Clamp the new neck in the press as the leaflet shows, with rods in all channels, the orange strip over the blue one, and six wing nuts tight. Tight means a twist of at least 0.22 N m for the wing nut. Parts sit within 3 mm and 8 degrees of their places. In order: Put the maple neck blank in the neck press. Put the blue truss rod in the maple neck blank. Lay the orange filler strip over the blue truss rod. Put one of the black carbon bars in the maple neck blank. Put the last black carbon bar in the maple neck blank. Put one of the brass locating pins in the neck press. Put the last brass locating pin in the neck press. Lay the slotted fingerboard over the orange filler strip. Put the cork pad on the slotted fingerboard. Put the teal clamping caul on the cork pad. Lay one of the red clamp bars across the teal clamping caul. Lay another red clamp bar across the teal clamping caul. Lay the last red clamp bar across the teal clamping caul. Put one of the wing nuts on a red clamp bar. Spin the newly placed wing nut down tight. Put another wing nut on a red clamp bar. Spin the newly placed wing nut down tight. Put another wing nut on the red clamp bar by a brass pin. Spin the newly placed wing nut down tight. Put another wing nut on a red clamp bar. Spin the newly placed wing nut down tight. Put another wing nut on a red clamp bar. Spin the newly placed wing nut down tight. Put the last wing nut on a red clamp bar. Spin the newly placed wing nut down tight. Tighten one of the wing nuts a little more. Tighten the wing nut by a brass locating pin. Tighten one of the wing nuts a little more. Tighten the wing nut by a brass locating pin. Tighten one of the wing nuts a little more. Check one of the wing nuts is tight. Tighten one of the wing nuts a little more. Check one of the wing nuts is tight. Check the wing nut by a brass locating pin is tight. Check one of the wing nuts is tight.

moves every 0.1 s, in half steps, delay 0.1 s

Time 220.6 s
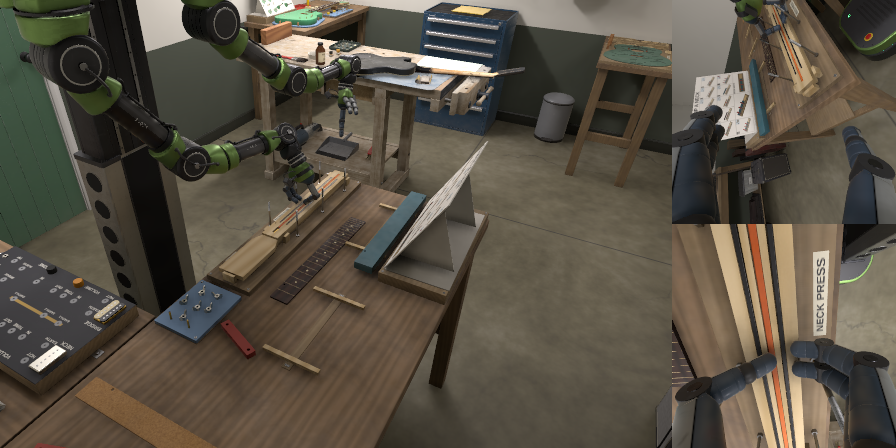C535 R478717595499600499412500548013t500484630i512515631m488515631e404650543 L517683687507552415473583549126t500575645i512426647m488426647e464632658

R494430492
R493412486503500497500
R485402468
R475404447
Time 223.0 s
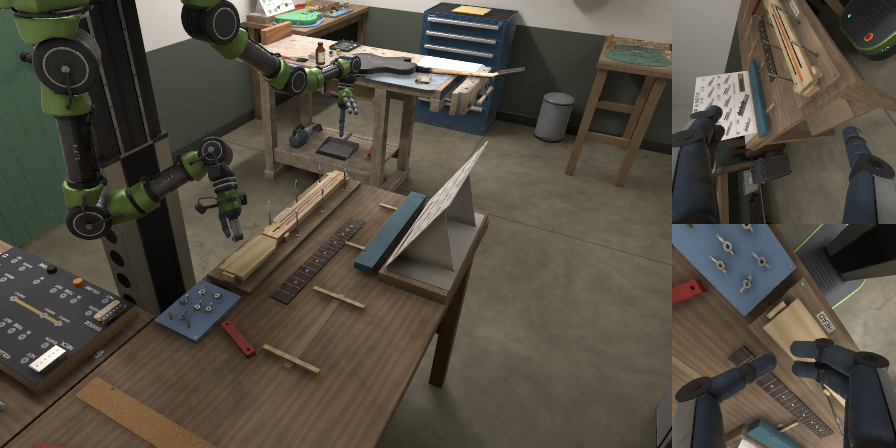C535 R438693509501600500458500591013t500484630i512515631m488515631e353667499 L517683687507552415473583549126t500575645i512426647m488426647e464632659

R458520416500542502500
R458522416500542502500
R458522414498542500500
R455522412498542500500
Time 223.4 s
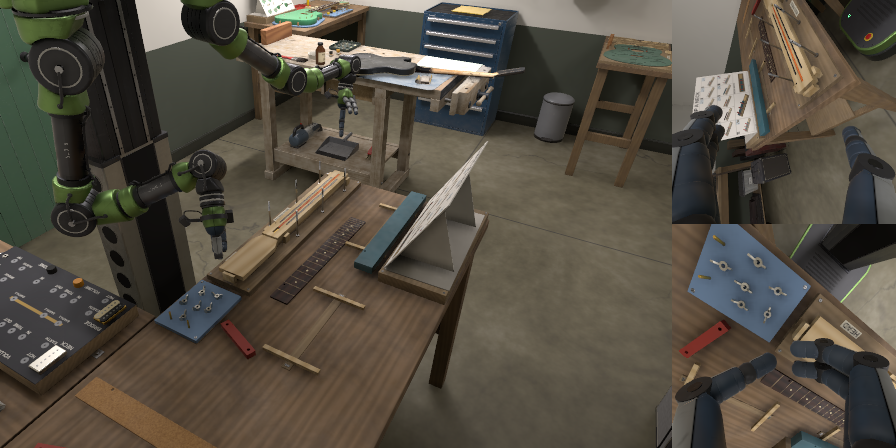C535 R431696495500600500481500598013t500484630i512515631m488515631e345665500 L517683687507552415473583549126t500575645i512426647m488426647e464632659

R451522409498542500500
R446522404498542500500
R443524399498542500500
R442528396498542500500
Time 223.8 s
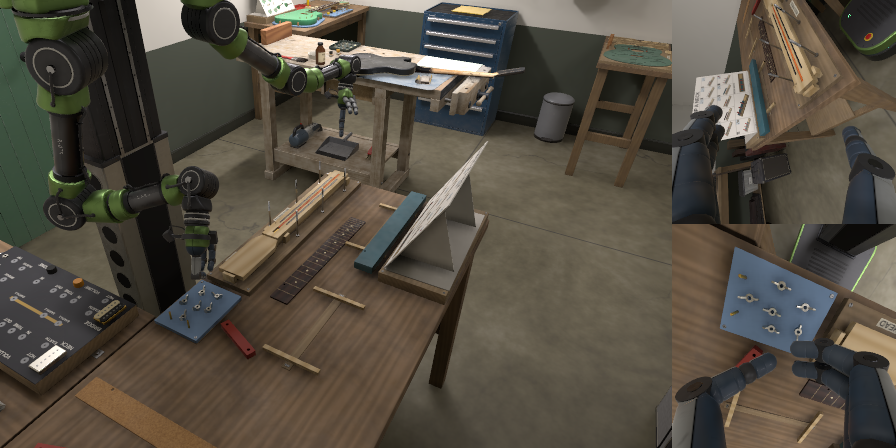C535 R423700480501600500506500600013t500484630i512515631m488515631e340664506 L517683687507552415473583549126t500575645i512426647m488426647e464632659

R449536410498538502500
R460546431498532502500
R477552458498520502500
R489552477
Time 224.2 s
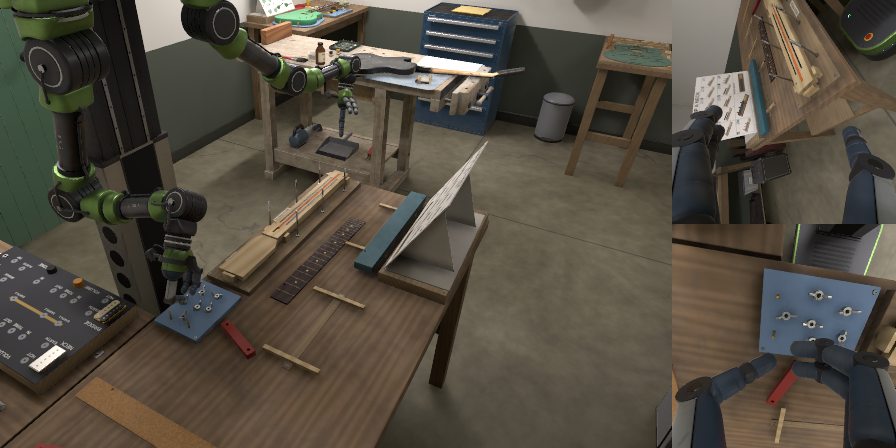C535 R415706465500600500528500596013t500484630i512515631m488515631e341664514 L517683687507552415473583549126t500575645i512426647m488426647e464631659

R494536490
R497520495
hold
hold
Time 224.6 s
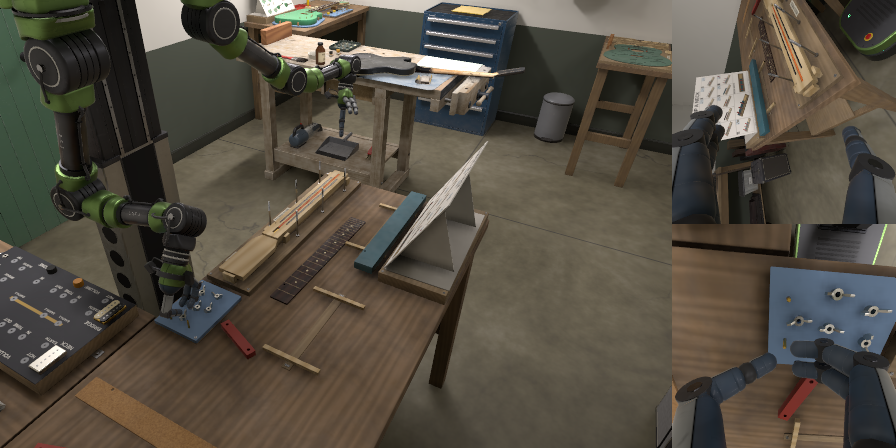C535 R414713462500600499532501595013t500484630i512515631m488515631e341664515 L517683687507552415473583549126t500575645i512426647m488426647e464631659

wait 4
R498500500
hold
hold
Rt500502502i500498501m500498501
Ri500499501
Rt500502502
Rt500502502i500501502m500498501
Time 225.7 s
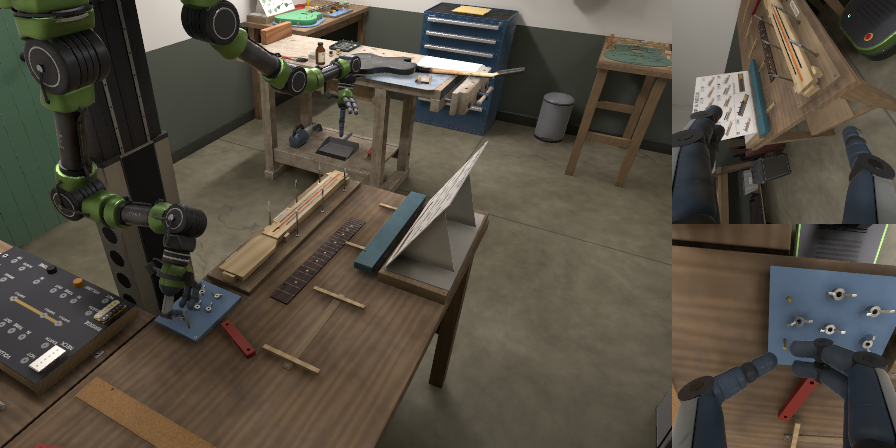C535 R414713462500600499532501595011t500485631i512514631m488514631e341664515 L517683687507552415473583549126t500575645i512426647m488426647e464631659

Rt500503502m500498501
Rm500498501
Ri500501502m500498501
Rt500503502m500497501
hold
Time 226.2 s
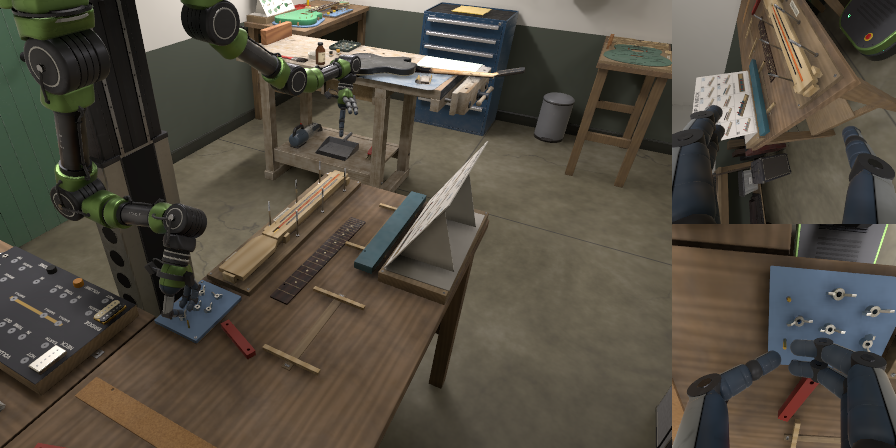C535 R414713462500600499532501595007t500489633i512515633m488511633e341664515 L517683687507552415473583549126t500575645i512426647m488426647e464631659

Ri500501502
Rt500503501m500497500
Rt500503501i500502501
Ri500502501
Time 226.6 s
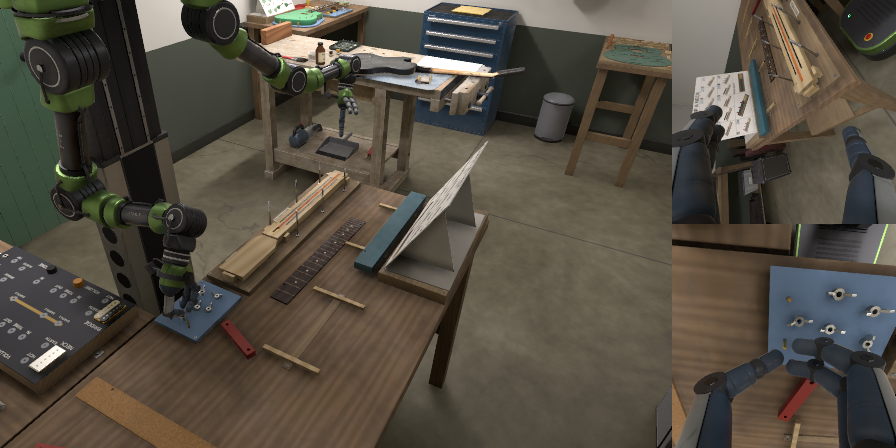C535 R414713462500600499532501595004t500492635i512517636m488508634e341664515 L517683687507552415473583549126t500575645i512426647m488426647e464631659

Rt500500502i500502502m500497501
Rt500499502
Rt500498502
Rt500498502i500501501m500499501
Rt500498502i500502501
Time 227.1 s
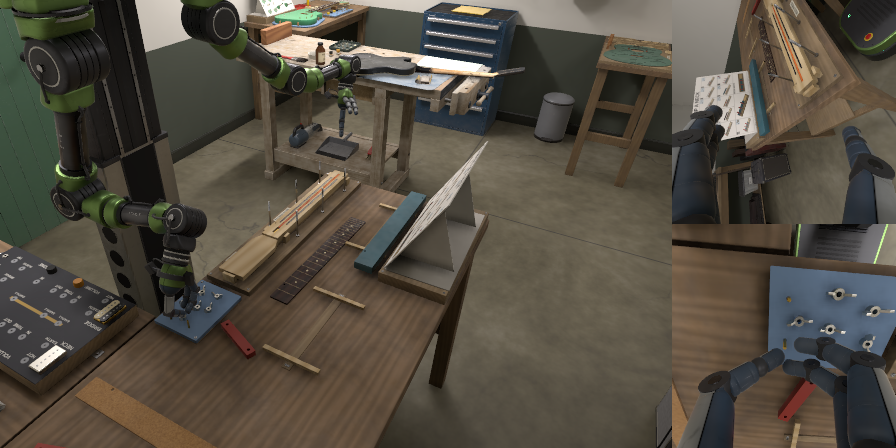C535 R414713462500600499532501595004t500491639i512519638m488505635e341664515 L517683687507552415473583549126t500575645i512426647m488426647e464631659

Rt500498502i500502501m500500501
Rt500498502i500502501m500501501
Rt500498502i500501501m500501501
Rt500498502i500501501m500501501
Rt500498502i500501501m500501501
Rt500498502i500501501m500501501
Rt500497502i500501501m500501501
Rt500497502i500501501m500501501
Rt500497502i500501501m500501501
Rt500497502i500501501m500501501
Ri500501501m500501501
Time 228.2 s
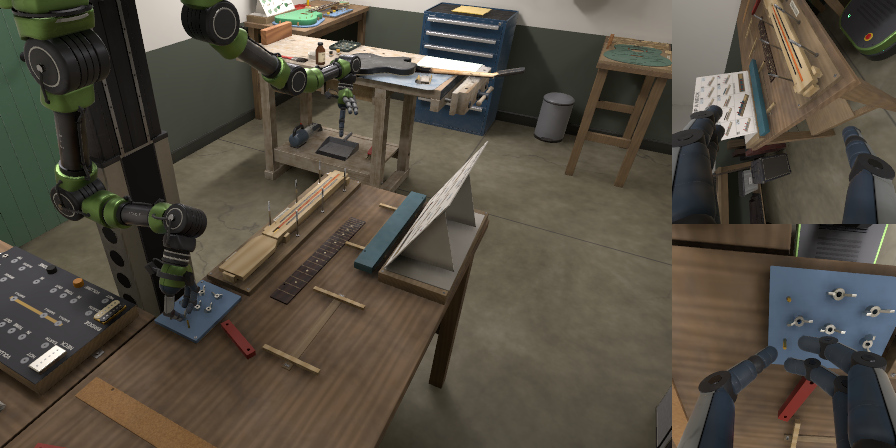C535 R414713462500600499532501595014t500484645i512523641m488507638e341664515 L517683687507552415473583549126t500575645i512426647m488426647e464631659

Ri500501501m500501501
Ri500501501m500501501
Ri500501501m500501501
Ri500501501m500501501
Ri500501501m500501501
Ri500501501m500501501
Ri500501501m500501501
Ri500501501m500501501
Ri500502501m500501501
Rm500501501
Ri500502501m500501501
Rm500501501
Rm500501501
Ri500502501m500501501
Rm500501501
Rm500501501
Ri500502501m500501501
Rm500501501
Rm500501501
Rm500501501
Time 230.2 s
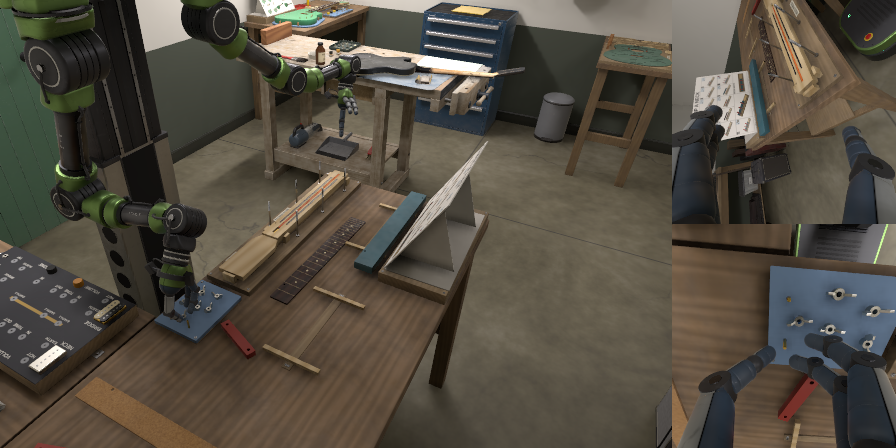C535 R414713462500600499532501595023t500482646i512531647m488513644e341664515 L517683687507552415473583549126t500575645i512426647m488426647e464631659

Rm500501501
R498504500m500501501
R500510500m500501501
R500518500m500501501
R502522500m500501501
R500526500m500501501
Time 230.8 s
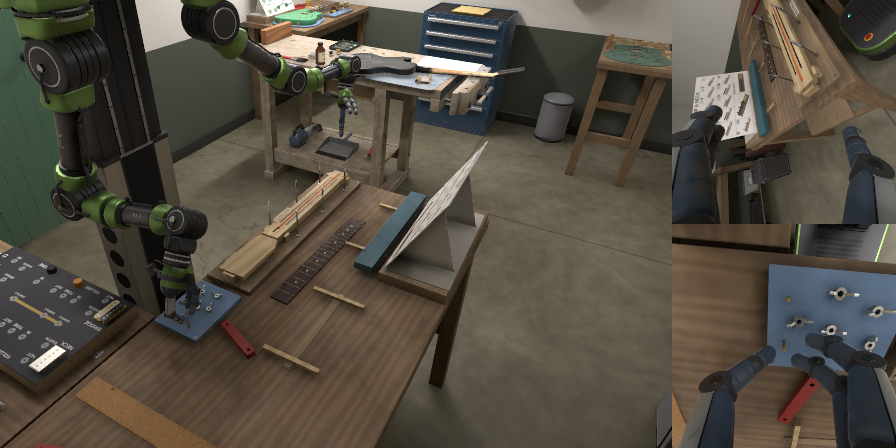C535 R414715462500600499532501595023t500482646i512531647m488514645e341664514 L517683687507552415473583549126t500575645i512426647m488426647e464631659

R498526500m500501501
R498524500m500501501
R496520499
R496514499
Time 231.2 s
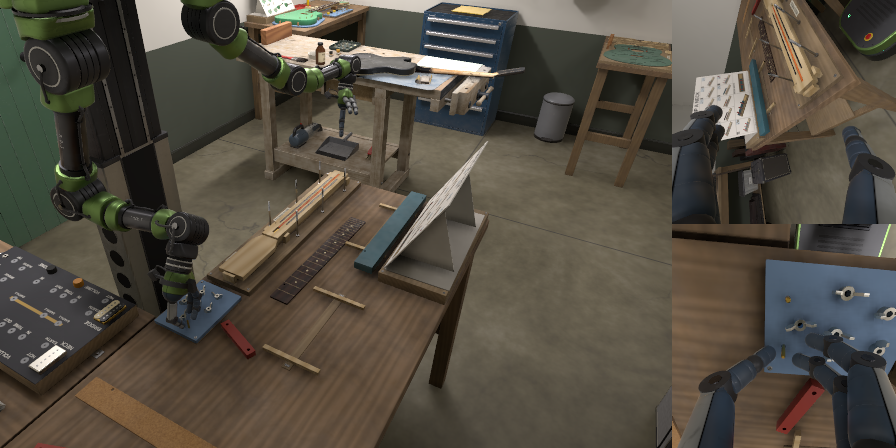C535 R414719462500600499532501595024t500482646i512531647m488516646e341664514 L517683687507552415473583549126t500575645i512426647m488426647e464631659

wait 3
R498500500
hold
hold
Rt500505499m500494498
hold
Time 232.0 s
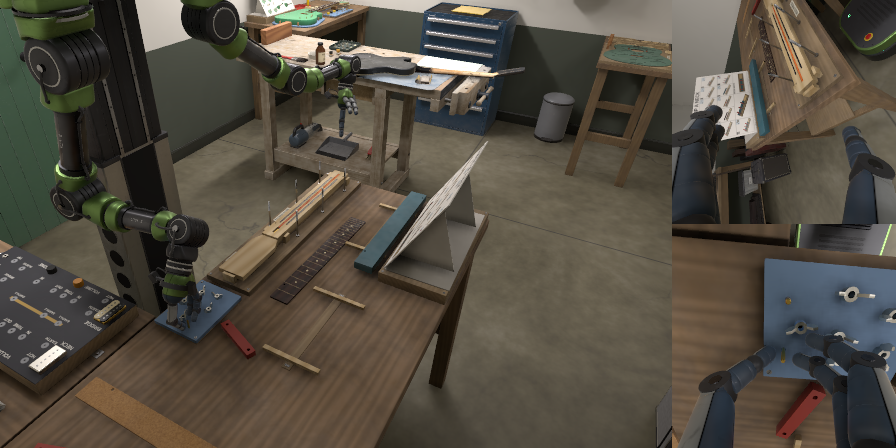C535 R414721462500600499532501595024t500482646i512531647m488516646e341664514 L517683687507552415473583549126t500575645i512426647m488426647e464631659

Rt500505499m500494498
Rt500505499m500495498
Rt500505499m500495499
Rt500505499m500496499
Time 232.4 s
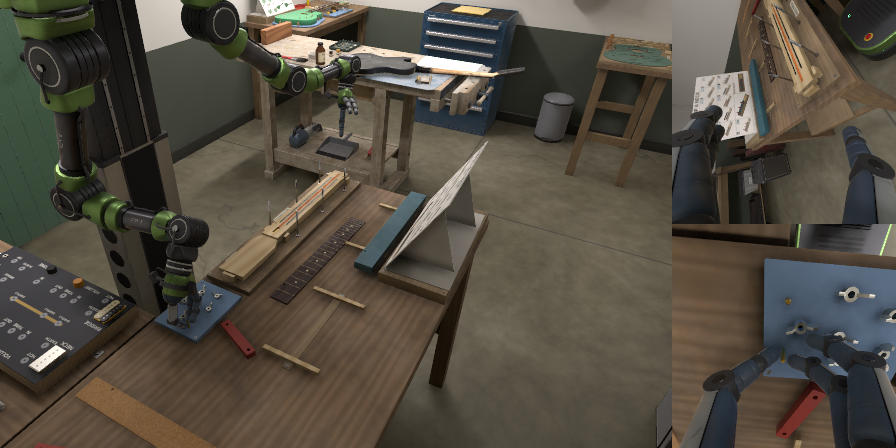C535 R414721462500600499532501595016t500488645i512531647m488510644e341664514 L517683687507552415473583549126t500575645i512426647m488426647e464631659

Rt500505499m500496499
Rt500505499m500495498
hold
Rt500505499
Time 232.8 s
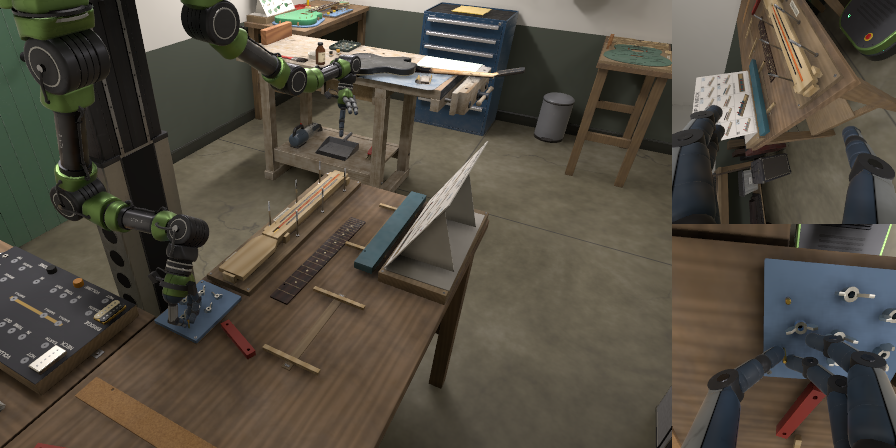C535 R414721462500600499532501595010t500492644i512531647m488507644e341664514 L517683687507552415473583549126t500575645i512426647m488426647e464631659

Rt500505499m500495498
Rt500506498
Rt500507497
hold
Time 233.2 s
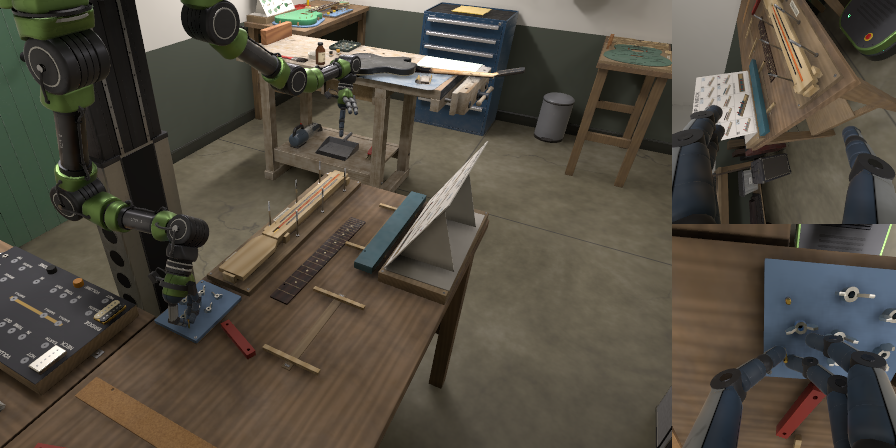C535 R414720462500600499532501595009t500494644i512531647m488507644e341664514 L517683687507552415473583549126t500575645i512426647m488426647e464631659

hold
R497500497
hold
R497500495
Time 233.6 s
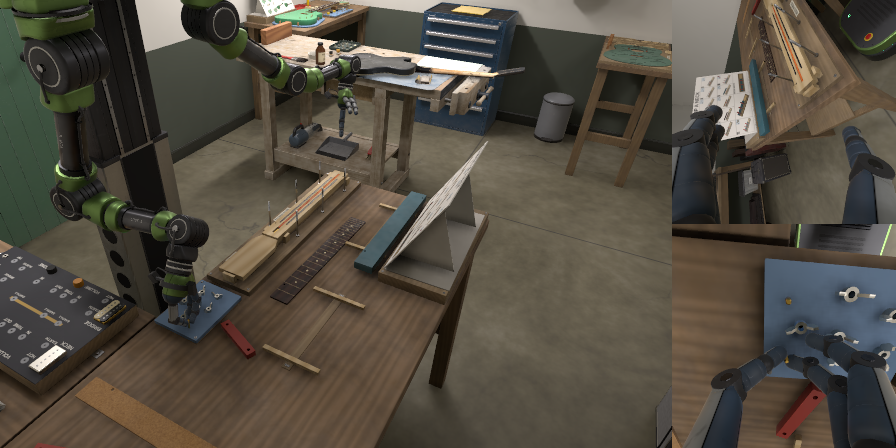C535 R414720462500600499532501595008t500495644i512531647m488508644e341664514 L517683687507552415473583549126t500575645i512426647m488426647e464631659

R497500495
hold
hold
hold
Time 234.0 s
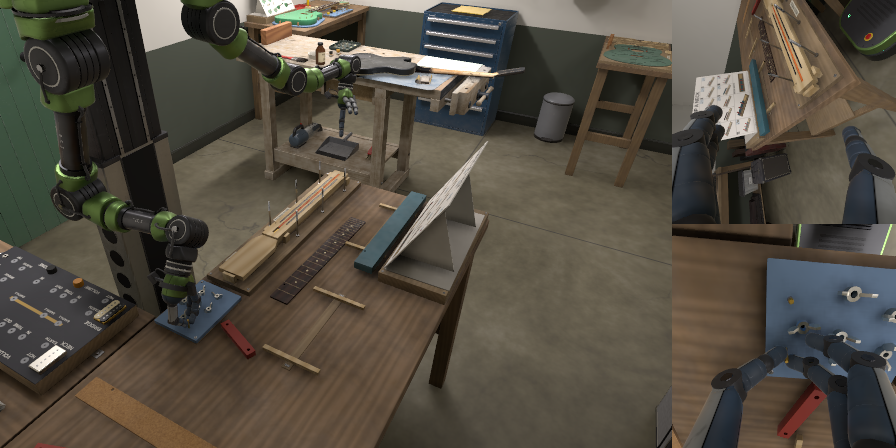C535 R414721462500600499532501595008t500495644i512531647m488508644e341664515 L517683687507552415473583549126t500575645i512426647m488426647e464631659

R496496499
R496494499
R496490499
R498490500
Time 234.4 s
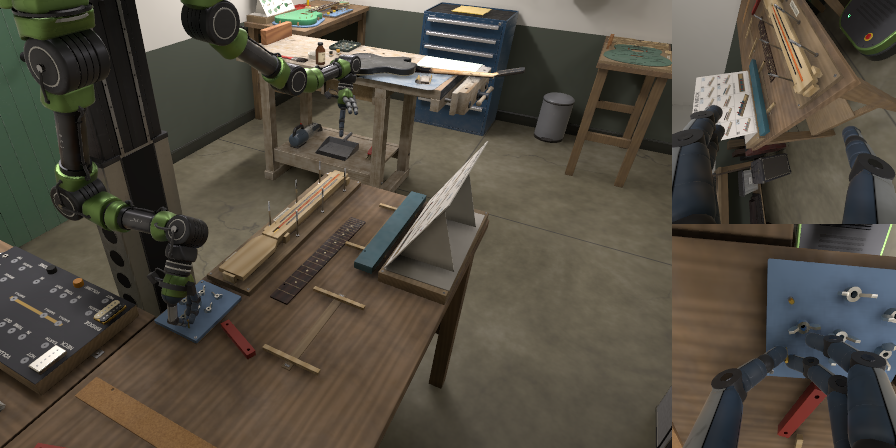C535 R414720462500600499532501595008t500495644i512531647m488508644e341664515 L517683687507552415473583549126t500575645i512426647m488426647e464632659

R498488500
R498486500
R498482500
R498480500
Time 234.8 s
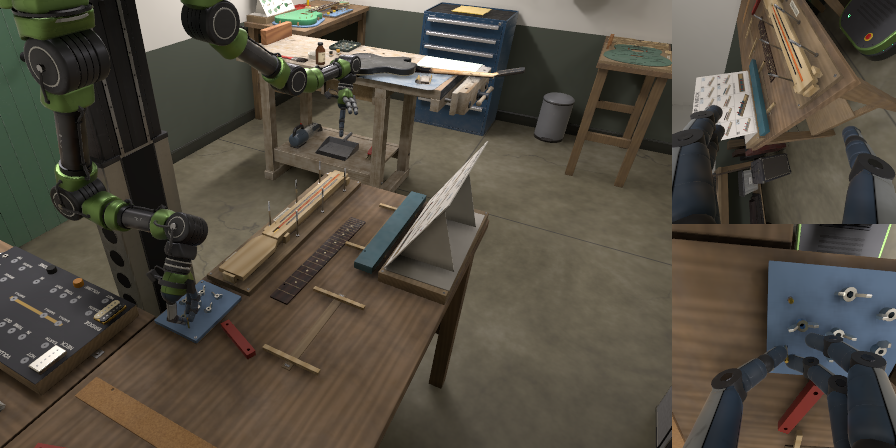C535 R414718462500600499532501595008t500495644i512531647m488508644e341664515 L517683687507552415473583549126t500575645i512426647m488426647e464632659

R498478500
R498474498
R498472498
R498472500
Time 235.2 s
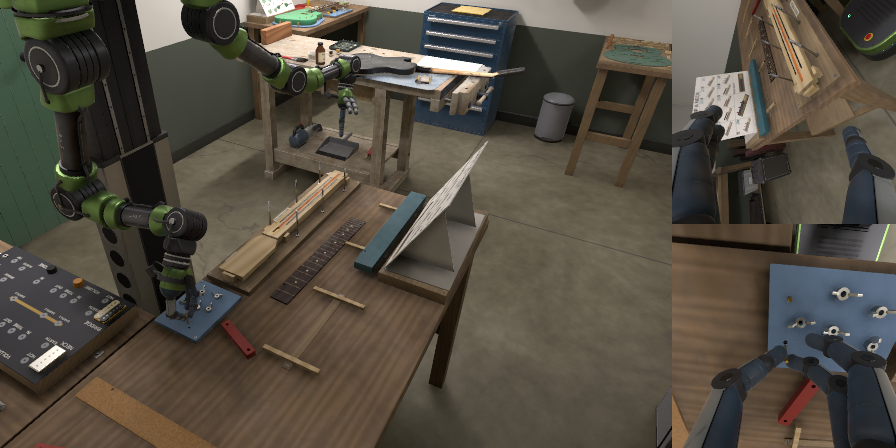C535 R414715462500600499532501595008t500495644i512531647m488508644e341664515 L517683687507552415473583549126t500575645i512426647m488426647e464631659

R498480500
hold
hold
hold
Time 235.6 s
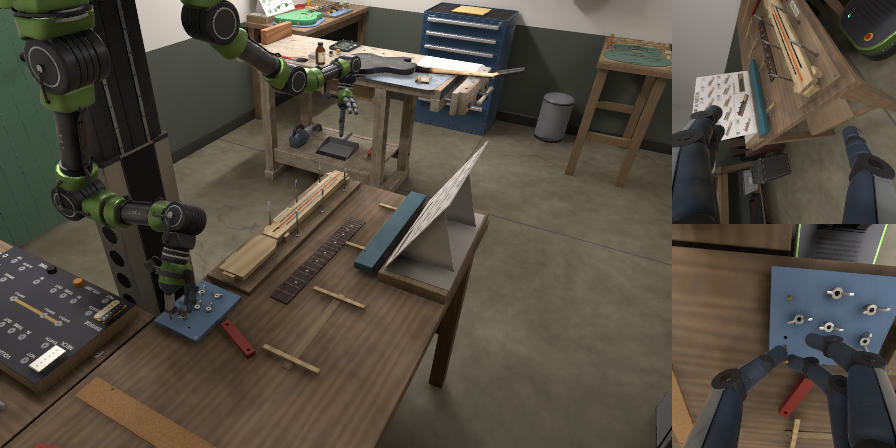C535 R414711462500600499532501595008t500495644i512531647m488508644e341664514 L517683687507552415473583549126t500575645i512426647m488426647e464631659

R503486505502496498500
R507472514502490498500
R513458525502482498500
R518452539502476500500
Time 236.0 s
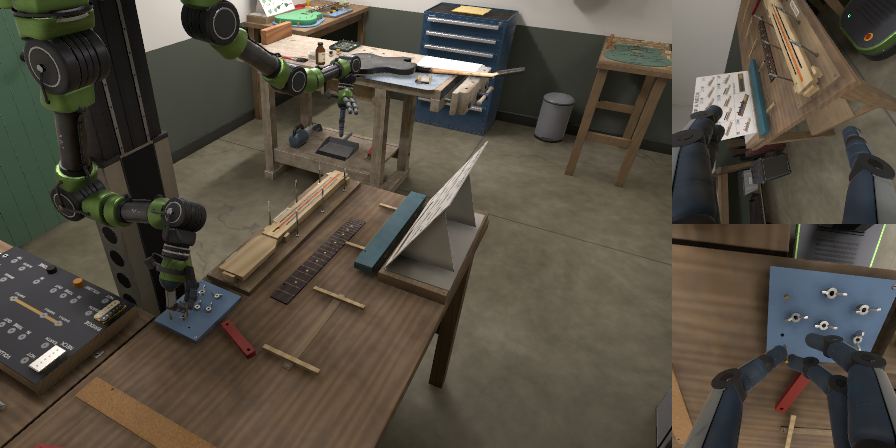C535 R415708463500600500529500596008t500495644i512531647m488508644e341664514 L517683687507552415473583549126t500575645i512426647m488426647e464631659

R524458549502470500500
R528468556500464500500
R529478560500462500500
R530480564502460500500
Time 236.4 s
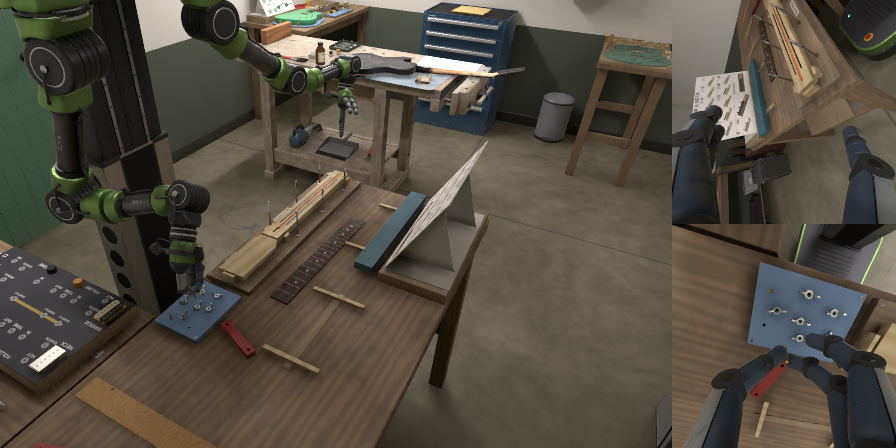C535 R419702471500600500511500599008t500495644i512531647m488508644e340664511 L517683687507552415473583549126t500575645i512426647m488426647e464631659

R530484564502460498500
R530484564502460498500
R528488564502460498500
R528490564502460500500
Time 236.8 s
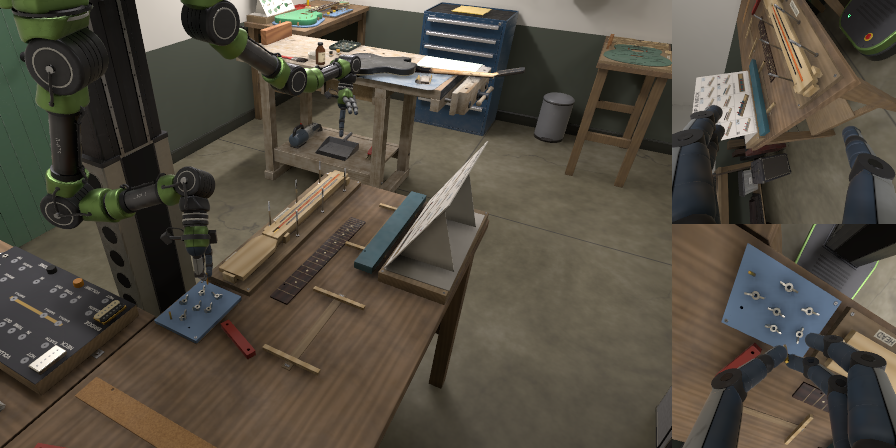C535 R425699482500600500488500599008t500495644i512531647m488508644e339664506 L517683687507552415473583549126t500575645i512426647m488426647e464631659

R528494566502460500500
R528496566500460498500
R526498565500460498500
R527498564502460498500
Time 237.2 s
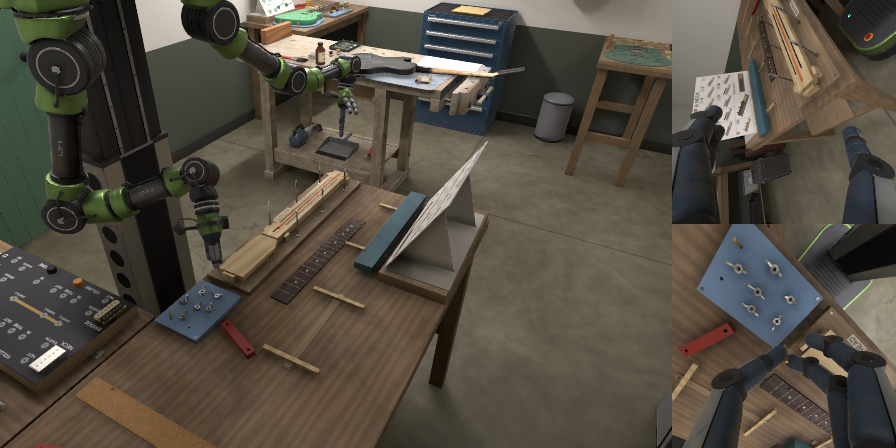C535 R430698494500600500465500594008t500495644i512531647m488508644e341664501 L517683687507552415473583549126t500575645i512426647m488426647e464632659

R525498561502460500500
R524500559502460500500
R522500556500460500500
R522500554502460498500
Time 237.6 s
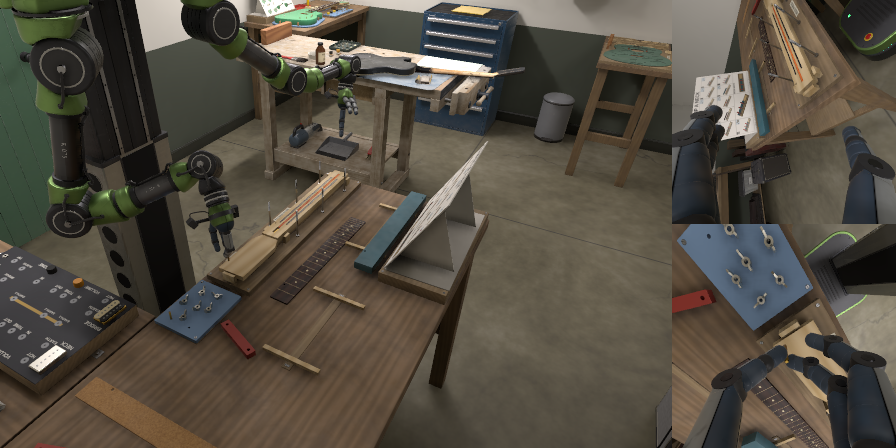C535 R434698504499600500445500583008t500495644i512531647m488508644e344665498 L517683687507552415473583549126t500575645i512426647m488426647e464632659

R521500552502462498500
R521500552502462498500
R521500554500460500500
R521500554500460500500
